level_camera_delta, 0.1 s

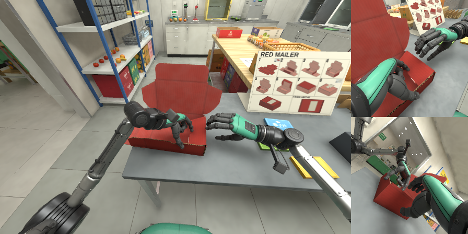R 143 360 280, -71 62 34, -63 -77 11, 60, tips 16 8 124, 21 82 125, 4 85 125, -12 85 121, -28 86 110. L 38 374 268, 42 88 -22, -50 2 -87, 47, tips 16 -4 125, 16 -89 126, 6 -44 70, -10 -40 62, -21 -39 56. Base. Head 4 32. Camera 440, -1 70 71, 100 1 0

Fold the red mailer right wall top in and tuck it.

R514501506483498499501t499501500i500502500m500499500r500500500l500500500 L501505499498501502498t499499500i499502500m500500497r500500497l501501499 B500500500 E500500
